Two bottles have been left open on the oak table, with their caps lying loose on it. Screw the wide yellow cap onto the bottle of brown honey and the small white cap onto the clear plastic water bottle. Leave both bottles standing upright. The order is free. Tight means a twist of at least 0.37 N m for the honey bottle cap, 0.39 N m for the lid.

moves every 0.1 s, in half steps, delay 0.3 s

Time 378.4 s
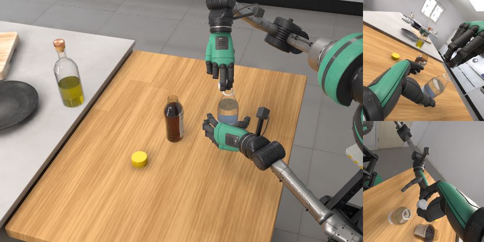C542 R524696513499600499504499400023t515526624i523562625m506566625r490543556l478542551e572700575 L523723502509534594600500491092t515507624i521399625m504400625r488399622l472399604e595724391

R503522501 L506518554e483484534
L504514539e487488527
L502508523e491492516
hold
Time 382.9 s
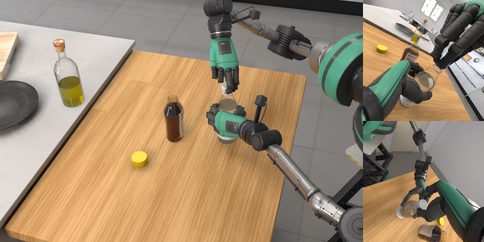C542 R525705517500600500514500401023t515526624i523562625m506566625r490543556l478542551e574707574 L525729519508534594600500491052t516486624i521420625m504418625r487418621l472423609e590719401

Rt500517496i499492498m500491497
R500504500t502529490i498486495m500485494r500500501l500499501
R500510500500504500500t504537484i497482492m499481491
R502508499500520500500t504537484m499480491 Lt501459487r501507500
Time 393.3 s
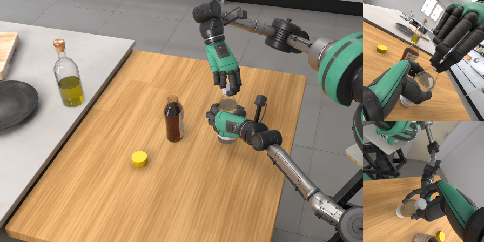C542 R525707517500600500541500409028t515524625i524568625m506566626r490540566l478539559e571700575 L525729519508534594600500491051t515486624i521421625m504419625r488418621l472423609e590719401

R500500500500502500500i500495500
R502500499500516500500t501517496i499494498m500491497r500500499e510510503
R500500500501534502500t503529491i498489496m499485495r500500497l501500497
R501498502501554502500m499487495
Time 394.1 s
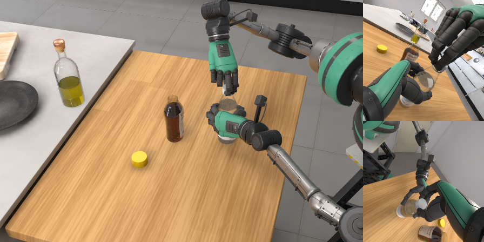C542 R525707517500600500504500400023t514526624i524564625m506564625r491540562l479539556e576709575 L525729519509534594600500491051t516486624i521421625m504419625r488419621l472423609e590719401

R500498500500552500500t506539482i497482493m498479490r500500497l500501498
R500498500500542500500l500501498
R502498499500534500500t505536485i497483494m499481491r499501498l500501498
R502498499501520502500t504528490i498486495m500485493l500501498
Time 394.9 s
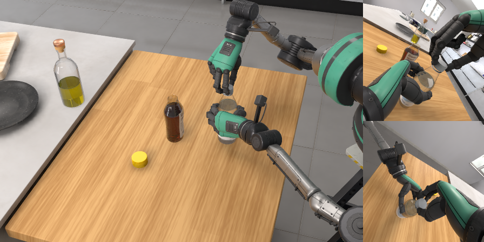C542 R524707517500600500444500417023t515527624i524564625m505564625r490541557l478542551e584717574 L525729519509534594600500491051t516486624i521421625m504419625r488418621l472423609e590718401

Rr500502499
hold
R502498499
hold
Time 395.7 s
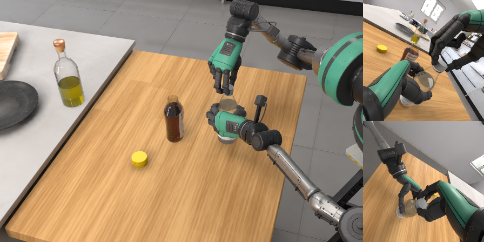C542 R525707517500600500444500417023t515527624i524564625m506564625r490543556l478542551e583717574 L525729519509534594600500491051t516486624i521421625m504419625r488418621l472423609e590719401

R502496499500560500500t507532488i498485495m500482492
R500496500500538500500t510535486i497484494m499479490
Rt513538483i497483493m498477489
R500496500502504499500t515539483
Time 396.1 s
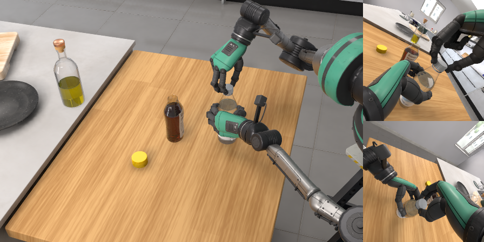C542 R525707517500600500415500447022t509527624i524563625m507566626r490543556l478542551e585718574 L525729519509534594600500490051t516486624i521420625m504419625r488418621l472423609e590718401

Rt516538483
Rt515538483i496482493
hold
Ri495481492
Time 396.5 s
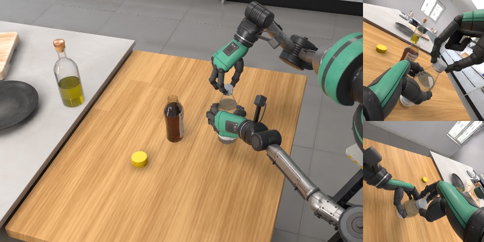C542 R525707517500600500412500452019t509528623i525563625m499561624r490543556l478542551e585717575 L525729519509534594600500490051t516486624i521420625m504419625r488418621l472423609e590718400

hold
R500494500
hold
hold
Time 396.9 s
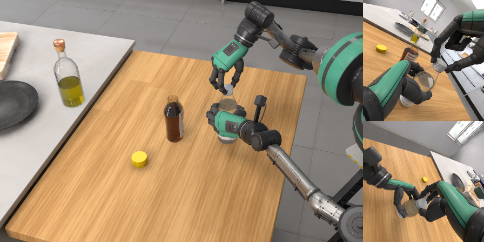C542 R525707517500600500412500452020t510528624i523564625m499561624r490543556l478542551e585717575 L525729519509534594599500490051t516485624i521420626m504419625r488418621l472423609e590718400

hold
R502494499501518502500t515538483i497480492e502488506
R503494497501530502500
R503494497500524500500m506480489
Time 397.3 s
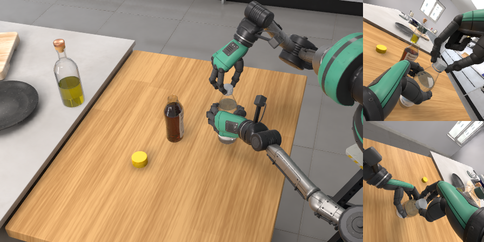C542 R525707517500600500412500452020t510528624i523564625m499561624r490543556l478542551e585717575 L525729519509534594599500490051t516485624i521420626m504419625r488418621l472423609e590718400

R504496499500510500500i497478491 Lt503462489i498521495r501507499l500504500
R502496499
hold
R502496499500504500500 Ll501502501
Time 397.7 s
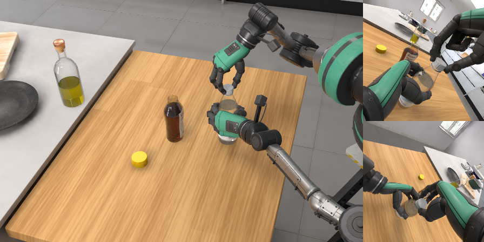C542 R525707517500600500406500465020t511528624i524564625m501562625r490543556l478542551e585715575 L525729519509534594599501490048t515484623i521422625m505420625r488419621l472422609e590718400

R503494497500516500500i495477490m504480489
R503494497500528500500
R503494497500522500500
Rt516538482m506479488
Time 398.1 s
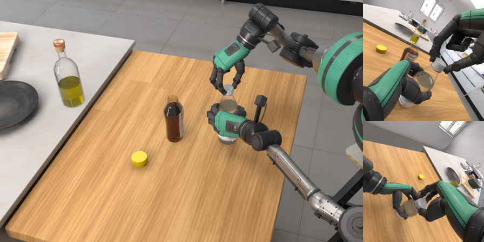C542 R525707517500600499405500469020t511528624i525563625m501562625r490543556l478542551e585715576 L525729519509534594599501490048t515485624i520422625m505420625r488419621l473422609e590718400

hold
hold
R503496497502514499500m503480489
R502496495502524499500
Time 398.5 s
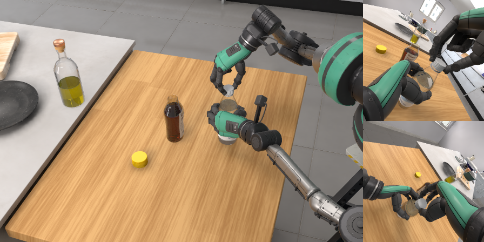C542 R525707516500600499403500477020t511528624i526563625m502562625r490543556l478542551e584714576 L525729519509534594599501490048t514485624i520423625m505421625r488419621l473422609e590718400

R502494495500518500500 Lt505461489i499519496m500511498r500507499l500502500
Rt515538483m498481491
hold
Rt516538482
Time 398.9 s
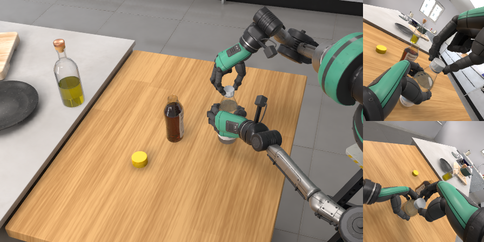C542 R525707516500600500401500487021t512528624i527564625m508563625r490543556l478542551e583711576 L525729519509534594600501490048t514485624i520424625m505421625r488419621l472422610e590718400

R502496499500500500500m499480490
R504496499500486500500
R504496499500474500500t513529490i495481493m501485493
R502496499500480500500t505511498i498494498m502495498
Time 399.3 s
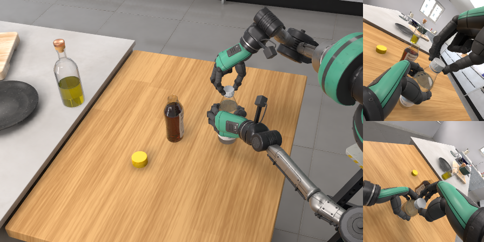C542 R525707516500600500401500487021t511528624i526564625m505563625r490543556l478542551e583712576 L525729519509534594600501490048t514485624i520423625m505421625r488419621l472422609e590718400

Rt498500500i501500500m501502501 Lt506460489
Rt498499499i500501499m500502500
Rt499498500i500501500m500502500
Rt500498499m500501499
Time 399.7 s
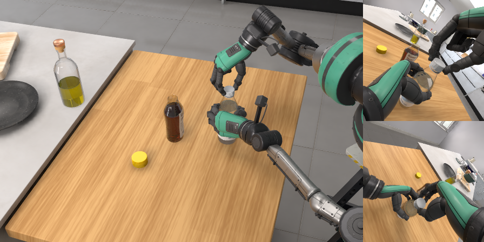C542 R525707516499600500403499474023t512527624i527566625m505564626r490543556l478542551e584714576 L525729519509534594600501490048t515485624i520424625m505421625r488419621l472423609e590718400

Rt501495500i499504500m500504499r500499501l500499501
R502498499t502491500i498510499m501511499r500499502l501498503
Rt503489501i498515499m501516499r500498506l501498505
Ri498509500m501514499r500499504l500499504
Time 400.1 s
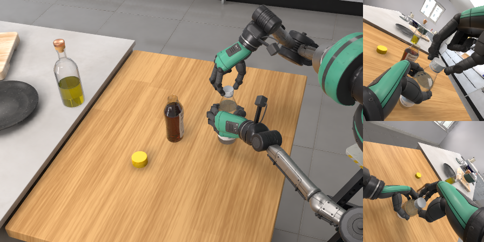C542 R525707516499600500403499475030t511524624i527569626m505568625r490543556l478541551e584714576 L524729519508534594600501491048t516484624i520423625m505421625r488419621l472423609e590719401

Ri498502500m501504500
Rt501499500m500498501r500500502l500500502
R502500499499498498500
R502500499499482498500r500500502
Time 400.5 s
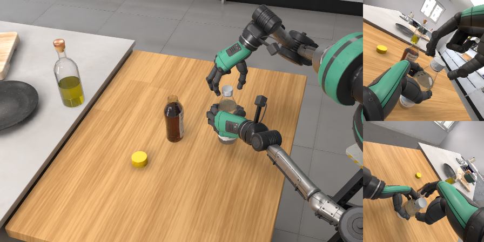C542 R525706516499600500403499475054t514514624i524581625m506584624r490541561l478539556e584713576 L524729519508534594600501491048t516484624i520422625m504420625r488419621l472423609e590719401

R502500499500464500500m500499500r500500502l500500502
R499500498500448500500
R499500498500436500500r500500502e501506497
R501500497500430500500l501500501
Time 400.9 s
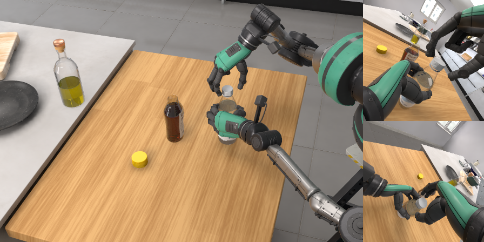C542 R525707515500600500408500462052t515514624i524580625m506580626r490541563l478539558e584715575 L525729519508534594600501491048t516484624i520422625m504420625r488419621l472423609e590718401

R502500499500430500500r500500502
R500498500500440500500r500499501
R499498498500454500500
R501500497500476500500 Lt503462488i500520496m500512497r500507499l501502500
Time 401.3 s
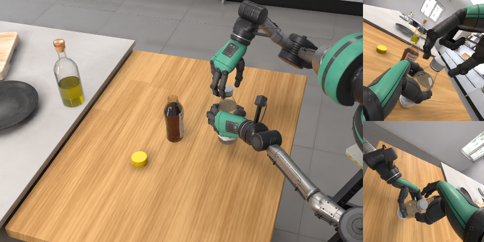C542 R525707515500600500437500422052t515514624i524580625m506580625r490541565l479539560e584716575 L525729519508534594600501491048t516484624i520422625m504420625r488419621l472423609e590719401

hold
R503498501499500498500
hold
hold
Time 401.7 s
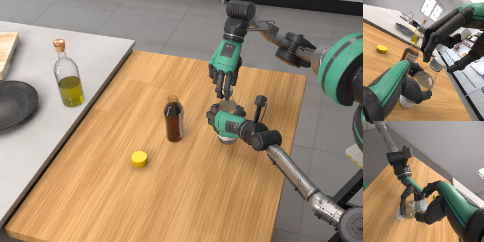C542 R525707515500600500455500410052t515514624i524580625m506580625r490540566l479539560e582715575 L524729519508534594600501491047t516484624i521423625m504420625r488419621l472423609e590719401

R499500498
hold
hold
hold
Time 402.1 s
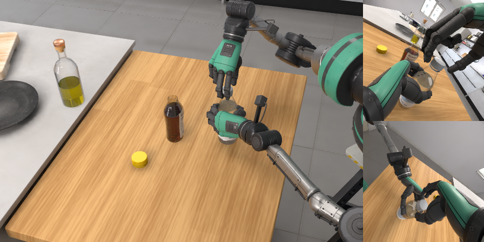C542 R525707515500600500455500410052t515514624i524580625m506580625r490540566l479539560e582715575 L525729519508534594600501491047t516484624i521423625m504420625r488419621l472423609e590719401

hold
R502500499
R502502499
hold
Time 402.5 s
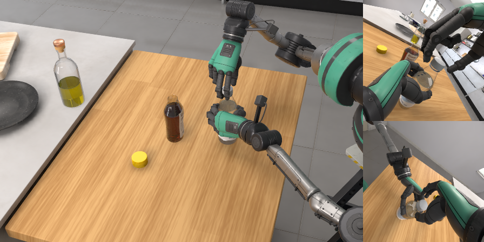C542 R525707515501600500455500411052t515514624i524580625m506580625r490540566l479539560e582714575 L525729519508534594600501491047t516484624i521423625m504420625r488419621l472423609e590719401

Lt502462489l501502500
hold
hold
R497500503t500502500i500499501m500499500
R494500507t501510499i500495500m500495499r500500499l500500499
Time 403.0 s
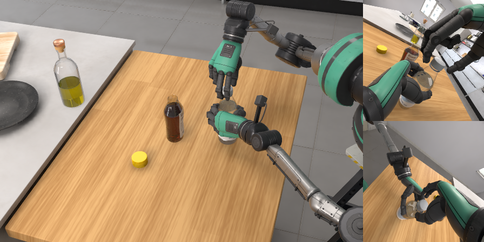C542 R525707515500600500455500411052t515514624i524580625m506580625r490540566l479539560e582715575 L525729519508534594600501491048t516484624i521423625m504420625r488419621l472423609e590719401

Rt500505500i500495500m500495500r499500500l500499500
R498498501t500504500i500495500m500495500l500500501
Rt500502500i500496500m500496500r500500501l500500501
Rt500503500i500495500m500495500
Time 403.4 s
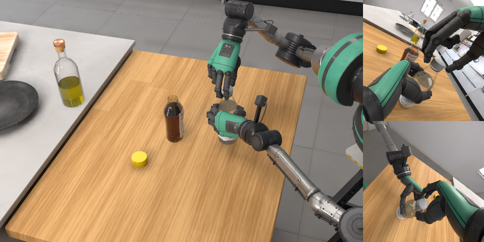C542 R524707516501600500455500411041t515520624i523576625m506576625r490540565l479539559e582715575 L525729519508534594600501491048t516484624i521423625m504420625r488419621l472423609e590719401

Rt500503500i500495500m500495500
Rt500503500i500495500m500495500
Rt500503500i500495500m500495500
Rt500504500i500495500m500495500
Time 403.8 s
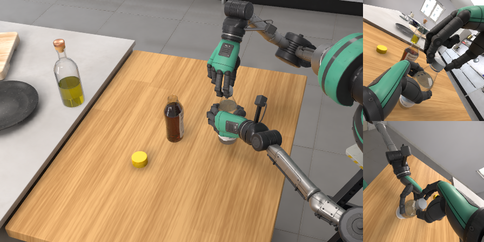C542 R524707516501600500455500411033t515522624i523570625m506570625r490540566l479539560e582715575 L525729519508534594600501491048t516484624i521423625m504420625r488419621l472423609e590719401

Ri500495500m501500500
Rt500502500i500499500m500498500
Rt501517496i499492498m500491497r500501498l500500498
Rt503531489i498486495m499484493r500500497l501500497
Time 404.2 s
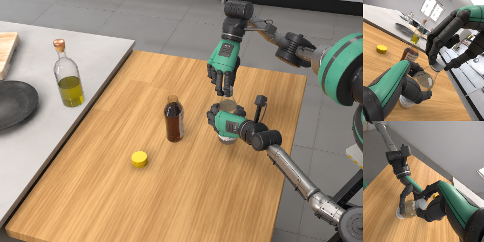C542 R524707516500600500455500411027t515524624i524566626m506567626r490540566l479539560e582715575 L525729519508534594600501491048t516484624i521423625m504421625r488419621l472423609e590719401

Rt502528490m499486494r500500497
Rt502528490i498485495m499485494r500500497l501501497
Rr500500497
Rr500500497l500500498
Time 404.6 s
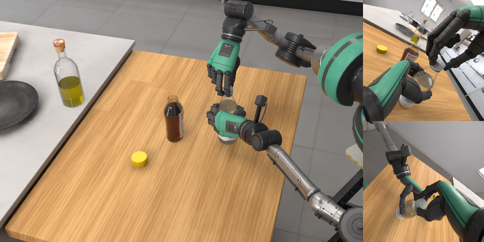C542 R524707516501600500455500411023t516527624i524565625m506565625r490540564l479539558e582715575 L525729519508534594600501491048t516484624i521423625m504421625r488419621l472423609e590719401

R500500500500502500500r500500497l500500498
R500500500501520502500
R500498500501540502500r500501497l500501498
R502498499500550500500
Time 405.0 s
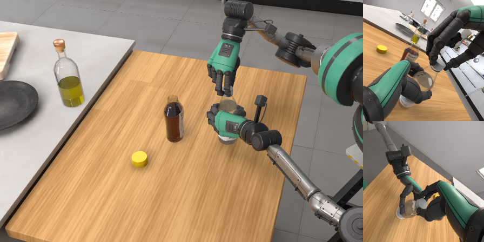C542 R524707516501600500455500411023t516527624i524564625m505565625r490540560l479540555e582715575 L525729519508534594600501491048t516484624i521423625m504420625r488419621l472423609e590719401

R500500500500548500500t506530489i497485495m500483493l500501498
R500500500500530500500t509534486i497484494m500481491r499501498e510498505 Lt501462489
R501498502500512500500t512537484i497483494m499479490
Rt514539482i497483493m498478489r500501499l500501499
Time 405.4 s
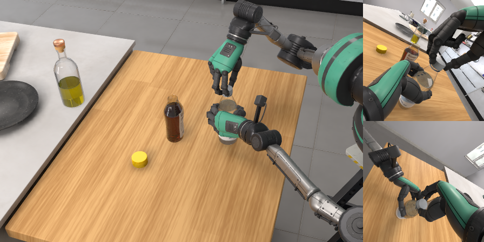C542 R524707516500600500429500430022t509527624i524562625m506566626r490541558l479541552e584717575 L525729519509534594600500490048t516484624i521422625m504420625r488419621l472423609e590718401

Rt515539482r500502499
R500498500500504500500
R498498501500516500500
R497498503500530500500t516539482i496483493m498477489
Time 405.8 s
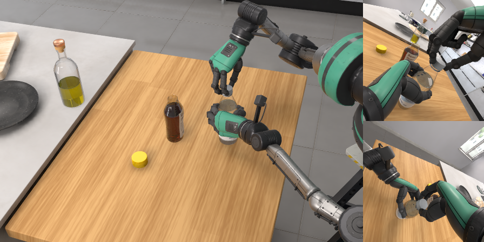C542 R524707516500600500426500433021t509528624i525562625m507566626r490542556l478542551e585716575 L525729519509534594600500490048t516484624i521422625m504420625r488419621l472423609e590718401

R499498503501536502500
R500498500501536502500t519539481
R500498500500524500500
hold
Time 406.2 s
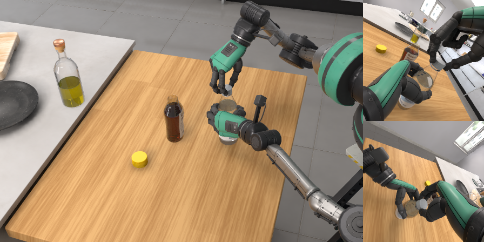C542 R524707516500600500415500447021t507528623i525561625m506566626r490543556l478542551e585716575 L525729519510534594599500490048t516483624i521422625m504420625r488419621l472422609e590717401

Rt521540481
hold
hold
R498498501502494499500
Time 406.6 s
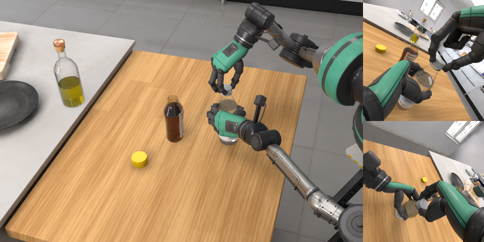C542 R524707516500600499411500455021t512528624i524560624m505567626r490543556l478542551e585716575 L525729519510534593599500489047t515483624i521422625m504420625r488419621l472422609e590717401

R498498501502486499500t511530488i497488495m500482492 Lt500472493i500516497m501509498r500505500l500502500
R501498502500490500500t504511498i499496499m500494498 Lt500490499i500505500m500503500r500502500l500501500
Rt499500500i500501500m500501500 Lt500501500i500499500m500499500r500499500l500499500
R500500500t499499500m500502500 Lt500501500i500499500m500499500r500499500l500498500
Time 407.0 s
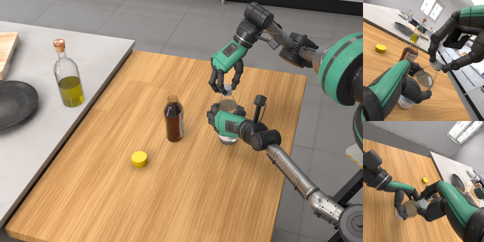C542 R524707516500600500414500449021t516527624i524561624m505566626r490543556l478542551e585715575 L525729519510534593599500489047t516483624i521422625m504420625r487419621l472422609e589717401

Rt500499500i500501500m500502500 Lt500501500i500499500m500499500r500498500l500498500
R500500500500500500500t500499500i500502500m500502500 Lt500501500i500499500m500498500r500498500l500498500
Rt501495499i500506500m500505500r500499501l500499501 Lt499506500i500496500m500495500r500495500l500494500
Rt501490499i500514500m500509499r500499502l500500503 Lt499512499i500489499m500489499r500490500l500490500
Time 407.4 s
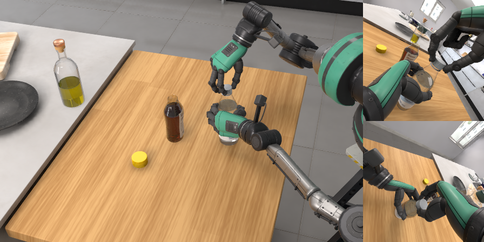C542 R524707516500600500414500448026t514525624i525563625m505569626r490543556l478542551e585716575 L525729519509534594600500490054t516487624i521419626m504418626r487416622l472419609e590718401

Rt500489500i499517500m500511499r500498506l500499504 Lt499517499i500485499m500486499r500486500l500488498
Ri499511501m501507500r500499504l501497504 Lt500514500i500486500m500487500r500486500l500489496
Rr500497504l501498505 Lt500508500i500494500m500494500r500493500l500493497
Rr500499505 Lt500501501m500499500r500499500l500496498
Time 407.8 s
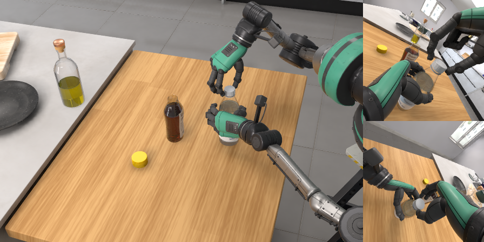C542 R524707516500600500415500448046t515516624i525576625m506578625r490542558l478541554e585716575 L525729519509534594600500491076t515498624i521408625m504407625r487406622l472409608e590719401

R500496500t501500500 L501498497t500502500i500498500m500498500r500500499l499494497
R500486500r500501503l500500502 L501496491t500505500i500496500m500495500r500496500l499493497
R499474498t500498500i500502499m500502499 L498490479i500495499m500495500
R490456495t500493500i500507499m500507499 L497484458
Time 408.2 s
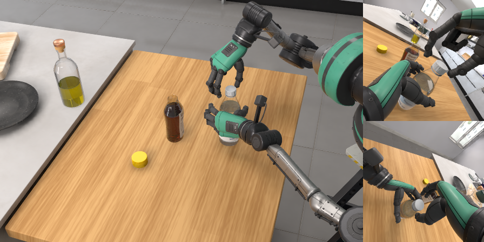C542 R524707516500600500415500448053t515513624i524580626m506581626r490540565l479539558e585716575 L525729519509534594600500491090t515506624i521401625m504401625r487399622l473403606e590719400

R475448490500502500500i500507500m500507500 L494478436
R444474479500506500500 L490474420
R418510472500510500500 L487474413500500500500t500496501i500504501m500502500r500502500
R407528470501510502500 L479484412500496500500t500494502m500501500r500504500l500502501
